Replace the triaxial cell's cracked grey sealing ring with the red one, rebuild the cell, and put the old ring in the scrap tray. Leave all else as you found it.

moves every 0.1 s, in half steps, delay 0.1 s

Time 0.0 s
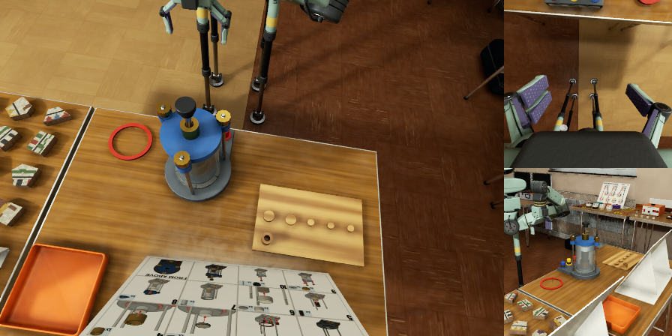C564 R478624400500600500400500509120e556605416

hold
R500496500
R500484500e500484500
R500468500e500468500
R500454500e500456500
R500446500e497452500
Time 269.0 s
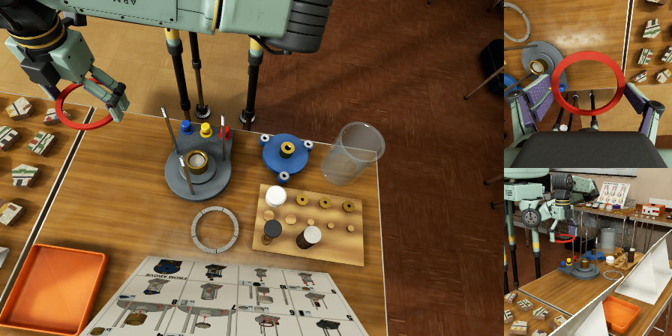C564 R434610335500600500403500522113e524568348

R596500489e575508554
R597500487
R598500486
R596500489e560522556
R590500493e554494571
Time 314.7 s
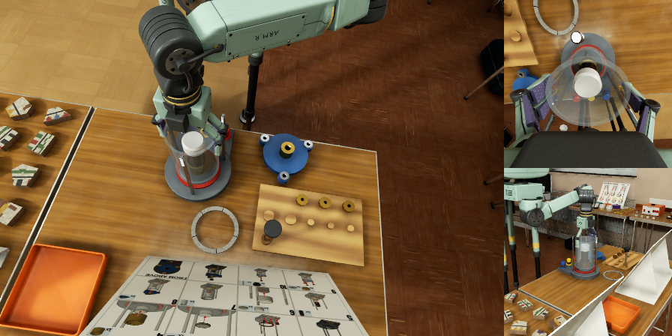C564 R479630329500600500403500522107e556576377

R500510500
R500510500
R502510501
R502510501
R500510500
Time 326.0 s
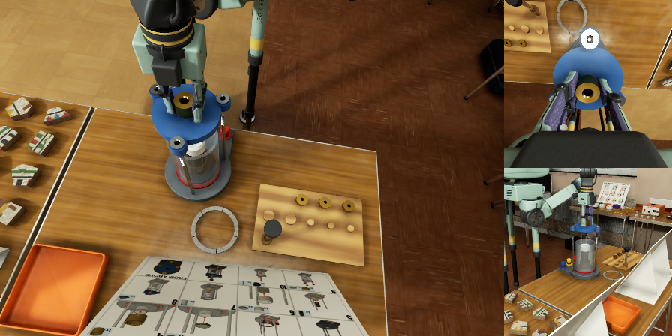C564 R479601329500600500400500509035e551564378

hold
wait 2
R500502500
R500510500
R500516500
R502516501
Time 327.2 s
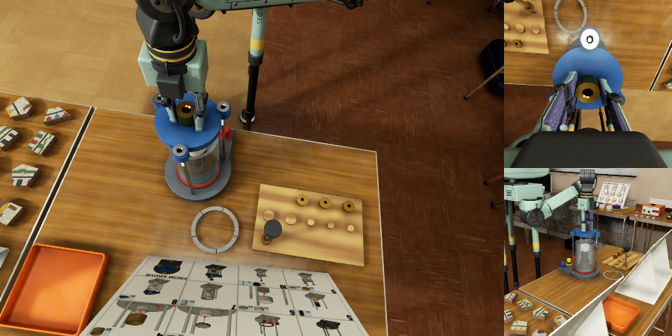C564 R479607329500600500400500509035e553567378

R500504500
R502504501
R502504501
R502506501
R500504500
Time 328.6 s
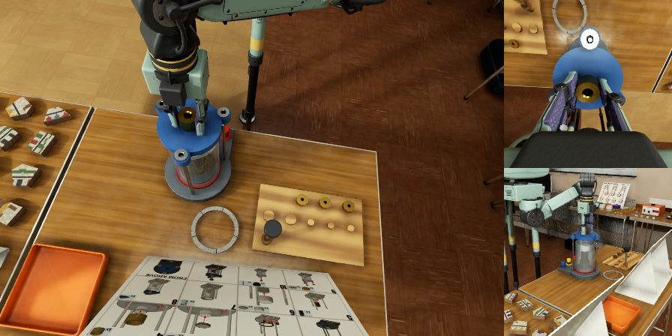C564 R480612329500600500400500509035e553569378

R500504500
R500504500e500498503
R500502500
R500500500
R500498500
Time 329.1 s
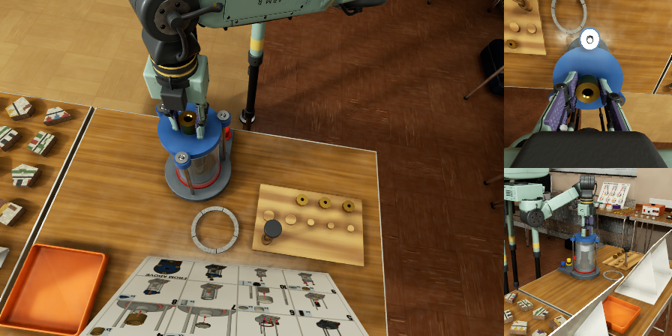C564 R479614329500600500400500508035e554570378

hold
hold
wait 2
R502500501
R502504501
R500506500
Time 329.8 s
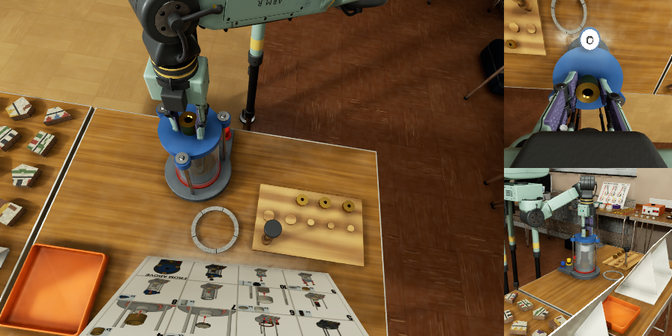C564 R479614329500600500400500509035e554570378

R500504500
R500504500
R502506501
R500506503
R502508501
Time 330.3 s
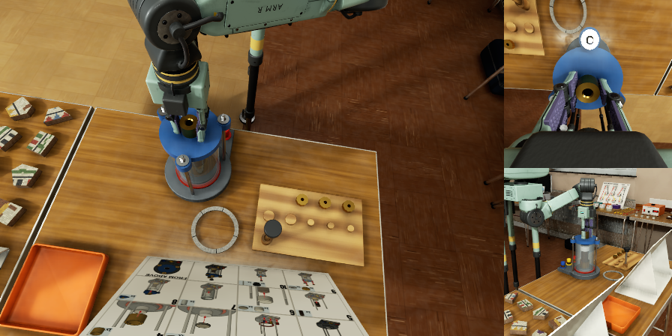C564 R480617329500600500400500509035e554571377

R502506501
R500504500
hold
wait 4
R500500500
R500502500500500500517
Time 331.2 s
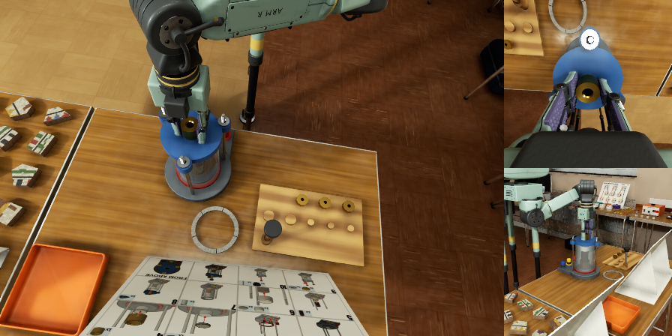C564 R480619329500600500400500509035e555572377

hold
hold
hold
hold
hold
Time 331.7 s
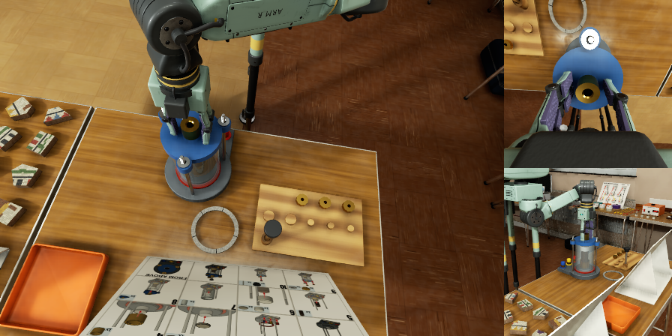C564 R480619329500600500400500509052e555572377

hold
hold
R500488500500484500500
R500476500500470500496
R500460500500462500500
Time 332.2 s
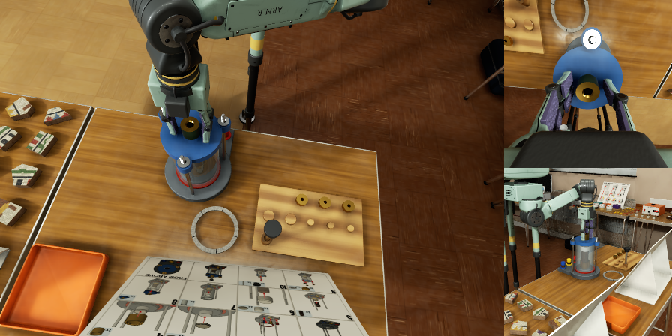C564 R480618329500600500400500501052e555571378

R504450498500462500495e490470510
R515446494500460500500
R532452489500462500500
R558470482500462500500
R581488478500462500500
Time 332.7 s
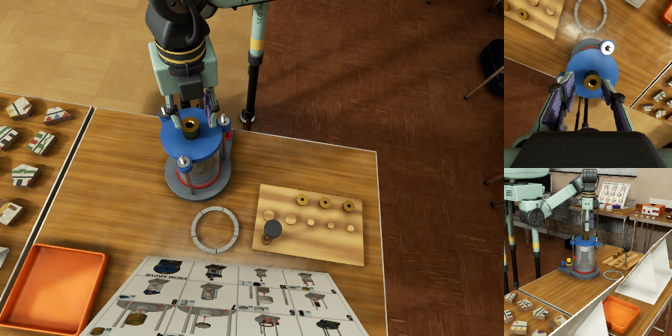C564 R484605327500600500405500467046e553564382

R596500472500462500500
R598502470500462500500
R596504469500462500500e520518526
R595506471500462500500
R598510470500462497500
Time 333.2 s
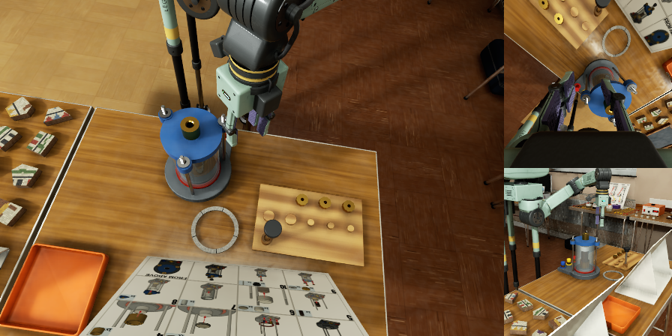C564 R509605320499600500422499437046e558566391

R596514472500462497500
R590524477498462499500
R593536479498462499500
R589546484500462500500
R586550484500462500500
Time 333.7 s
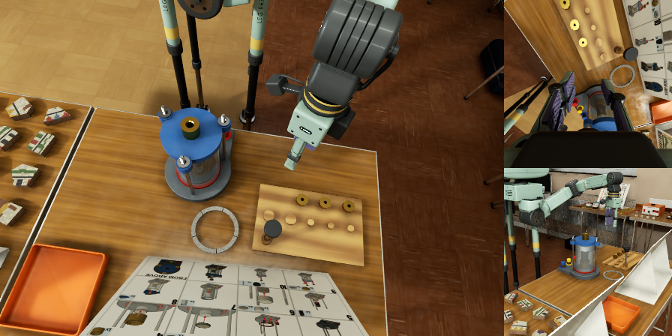C564 R533612314500600500449500414046e562570396

R586548484500462497500
R588546483500462497500
R586544484498462499500
R588546486498462499500
R588548486498462499500
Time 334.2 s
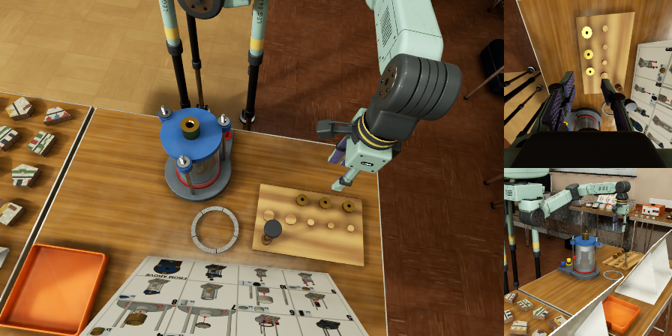C564 R556624309500600500481500402046e565577398

R586554484498462499500
R571562488498462499500
R553570488498462499500
R527578491500462500500
R507580495500462497500
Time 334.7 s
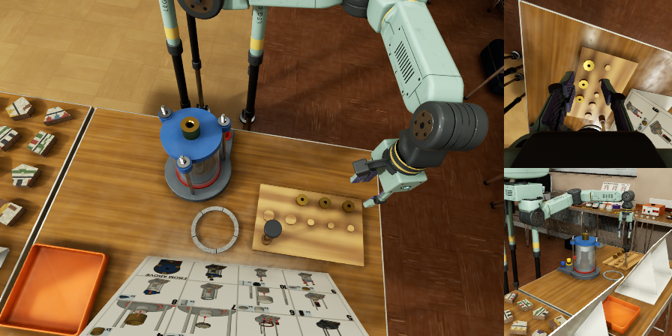C564 R575640306499600500516500401046e567584396

R498572499500462497500
R500560500498464499500
R500544500499478502500
R500534500500492500500
R500522500
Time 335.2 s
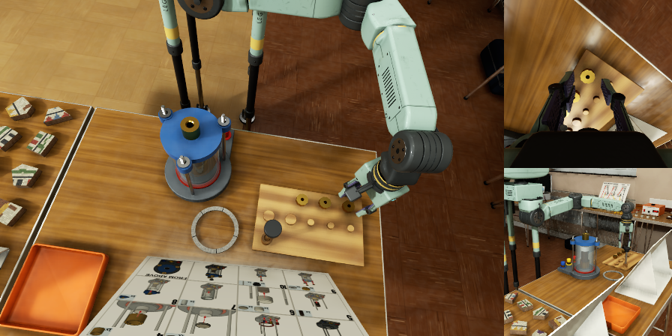C564 R575655306500600500542500409046e568592396

R500516500
R499508502
hold
hold
hold
hold
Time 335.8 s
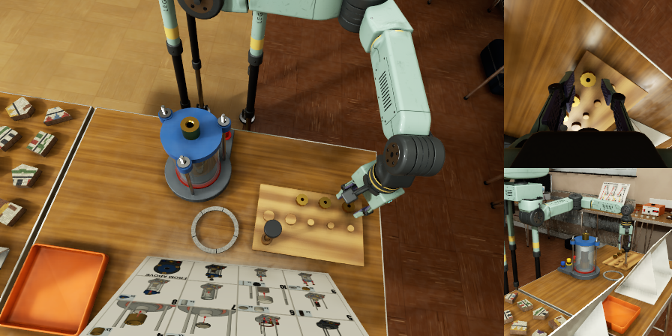C564 R575659306500600500542500409046e568593396

R500508500500500500503
R500516500500500500496
R500522500
R501522498500500500492
R503522500
R502518501
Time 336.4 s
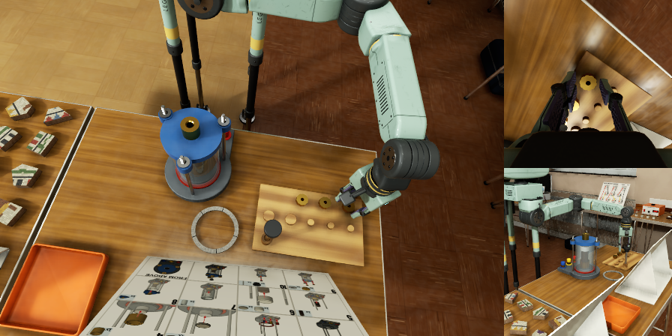C564 R575663306500600500542500409040e568595396

R500510500
R500504500
hold
R500500500500500500480
hold
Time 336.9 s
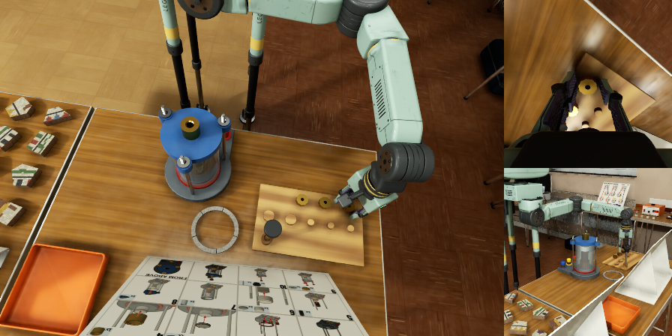C564 R575665306500600500542500409040e568596396

hold
hold
hold
hold
hold
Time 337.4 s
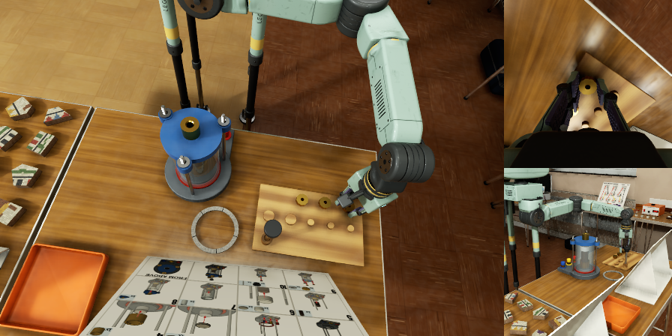C564 R575665306500600500542500409028e568596396

hold
R500500500500500500490
hold
hold
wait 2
R502490501500484500500
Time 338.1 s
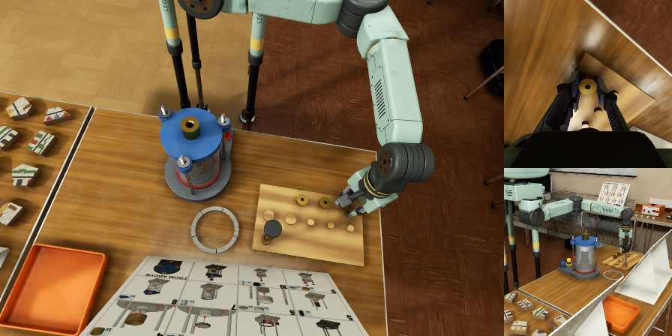C564 R575665306500600500542500409028e568596396

R502476501500468500500
R500460500500462500500
R498448499500462500500
R498434499500462500500
R500424500500462500500
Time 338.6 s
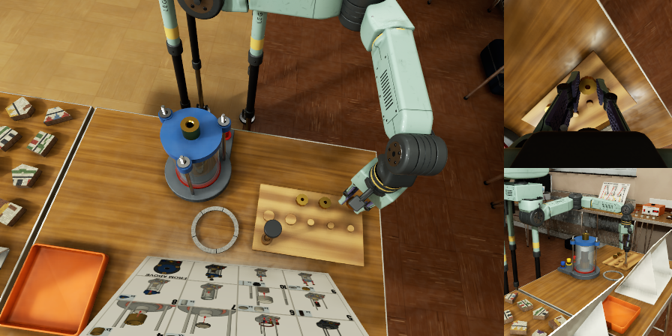C564 R575658306500600500564500423028e568592396

R500422500500460500500
R497422500500462500500
R485428503500462500500
R471434508500462500500
R454446512500460500500
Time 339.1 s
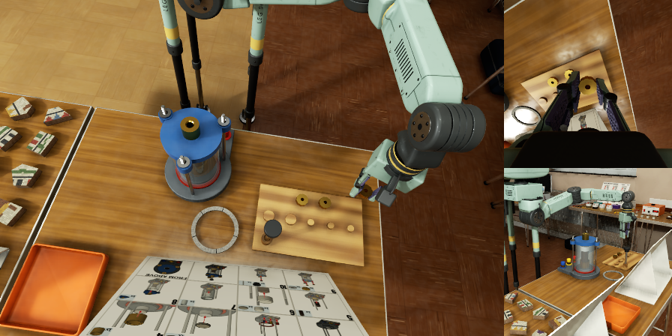C564 R573637306501600500588499452028e566581396

R440456514502462501500
R434460516500462503500
R432462518499462502500e493472515
R434462516500462500500e496486512
R433462513502462501500
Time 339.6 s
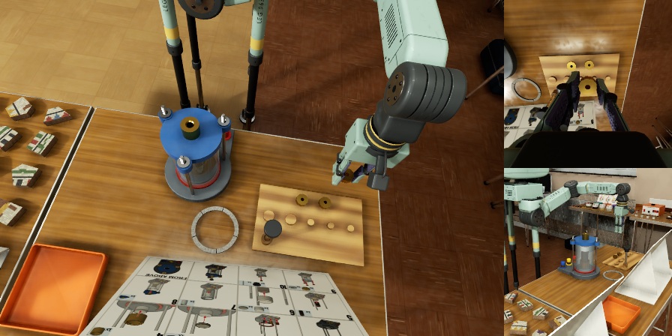C564 R557625311501600499599499486028e564572401

R433462513502462501500e498494499
R432460518502462501500e499494502
R432462518500462503500e497492500
R434462516499460502500e497496495
R435460515500462500500e496498489
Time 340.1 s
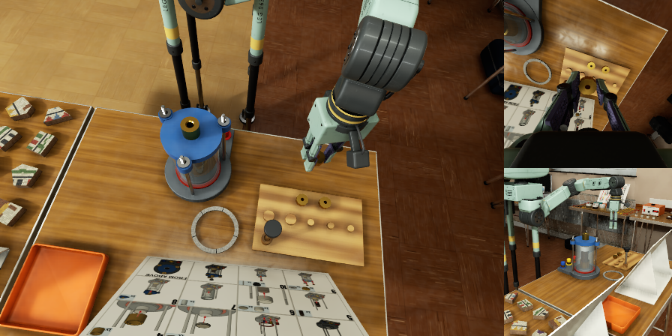C564 R540615315500600499598500520028e563569401

R432460515502462501500e497500482
R427464518502462501500e495498481
R429470522502460501500e494494485
R426480526500460500500e494494488
R428490527500462500500e496496486
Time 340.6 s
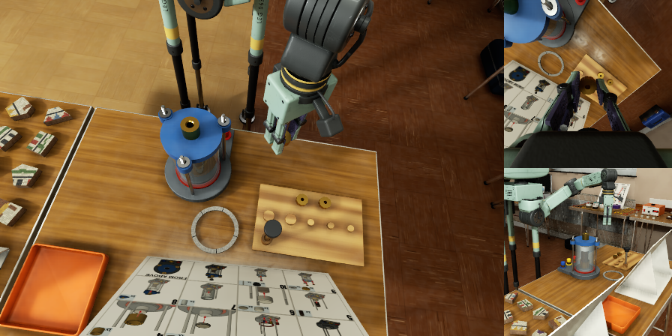C564 R522606320500600500585500553028e561568398

R426496526502462501500e494498482
R426494526500462503500e491496480
R426494526500462503500e491502473
R426494526502462501500e488494473
R423494526502460501500e484486472
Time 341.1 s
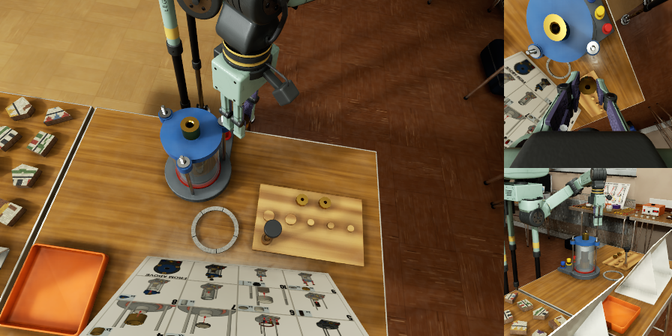C564 R502604327500600499562500579028e560567393

R423492526500460500500e482488468
R426492528500462500500
R429496528502462501500e480484471
R425496527500460503500e477488464
R424498524499462502500e472482468
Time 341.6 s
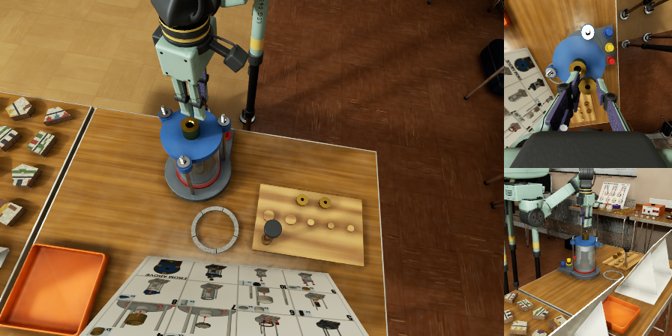C564 R483603334501600500531500595028e554563386

R431496522500462500500e471484466
R441496520500462500500e472484470
R456496516500460503500
R470498512500464503500
R482504506502478501500
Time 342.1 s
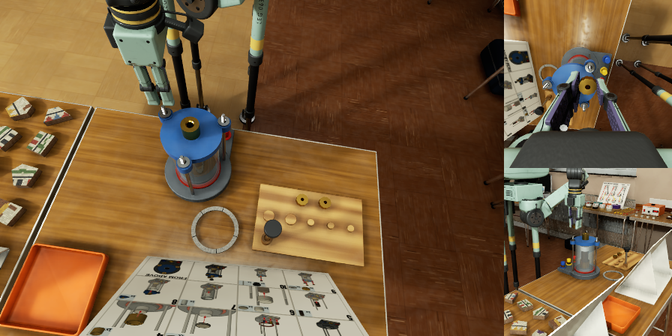C564 R467602339500600499496501600028e547558379

R493508502500492500500
R500506500
hold
R500500500500500500500
hold
hold
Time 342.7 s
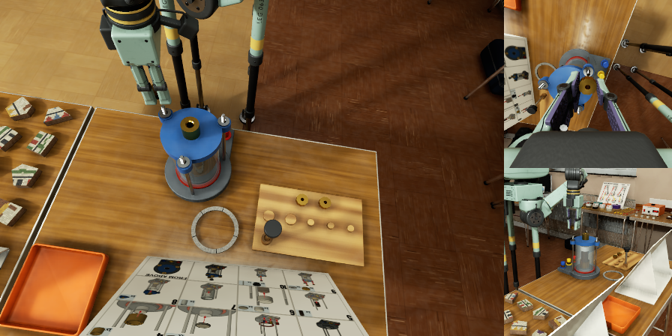C564 R466603340500600500490500599028e546555379

hold
R499508502
R500518503
R500524503e509520489
R500524503e509528482
R499522502e509530479
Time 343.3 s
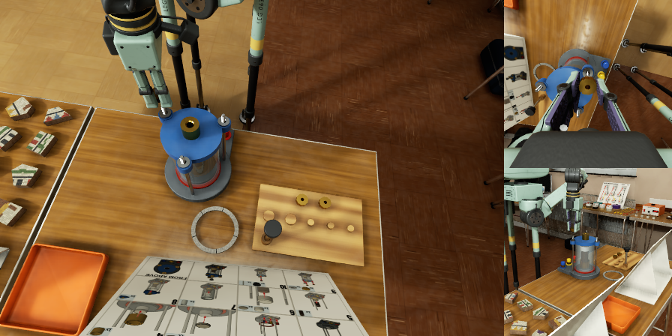C564 R466606340501600500489500599028e547557379

R500520500e508526483
R500516500
R500512500
R499510502
R499512502
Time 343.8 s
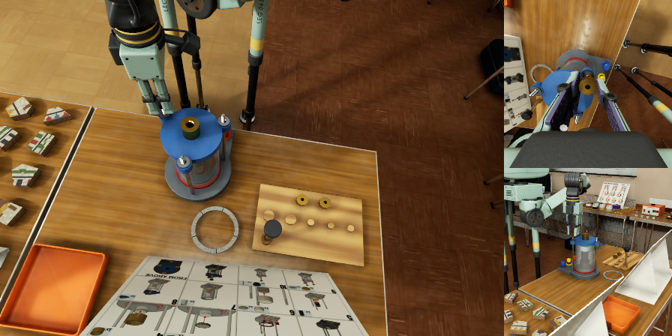C564 R466611340500600500489500599028e548562375

R500512500
R502512501
R502510501
R500510500
R499512502
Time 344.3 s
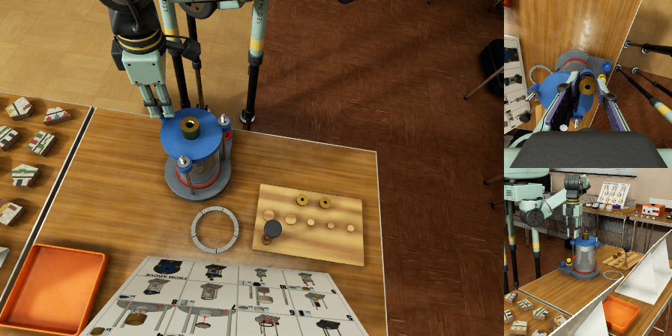C564 R466614340500600499490501599028e548563375

R499510502
hold
R500502503
hold
hold
R500502503500522500500
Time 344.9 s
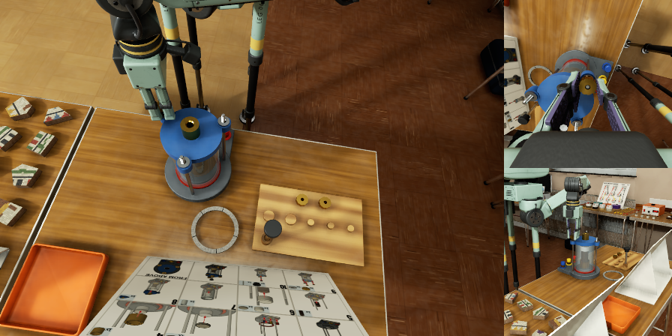C564 R466616340500600500489500599028e549563375

R502504501500548500500e506536477
R502504501500578500500
R500504500500598500500
R500504500500610500500
R500504500500612500500e499536479
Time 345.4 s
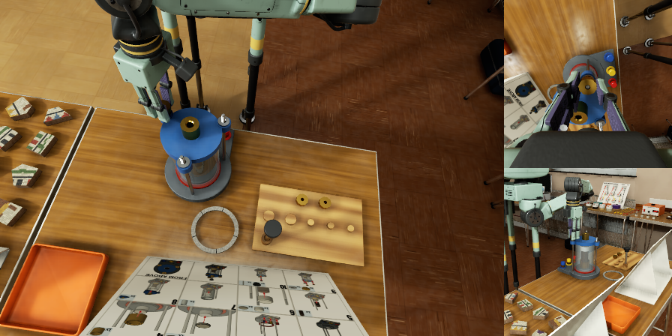C564 R466616340500600499538500593028e549572369

R499504502501614498500e499514492
R499504502500612500500e500504497
R499504502500612500500e501502498
R499504502501610498500e500500500
R499504502501612498500e498502499
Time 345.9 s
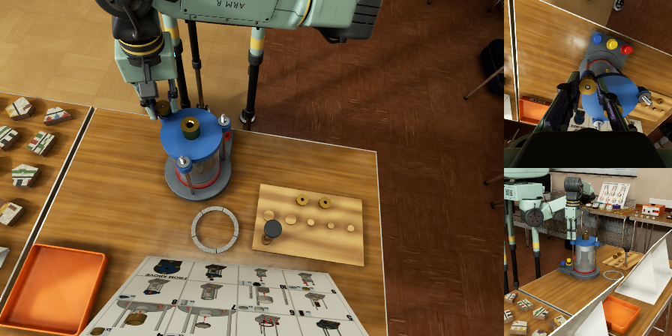C564 R466616340500600499600500509028e550576366

R499504502501614498500e500500500
R499504502501612498500e500492503
R500504503501614498500e498500499
R500504503500614500500e500504497
R500504503500614500500e499496502
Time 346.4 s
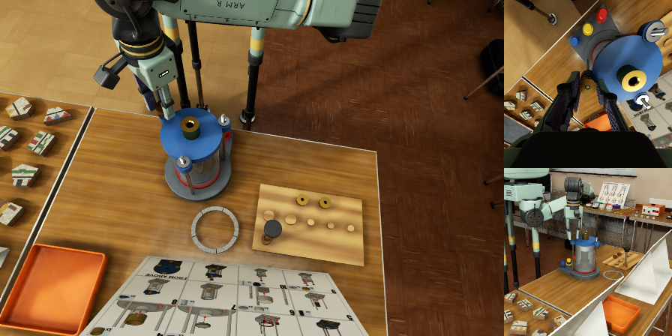C564 R466616340500600500569500428028e549576366

R500504503500612497500e498502499
R500504503500612497500e498506496
R500504503500614500500e502498501
R500504503500612500500e501500498
R500504503500612500500e500504497
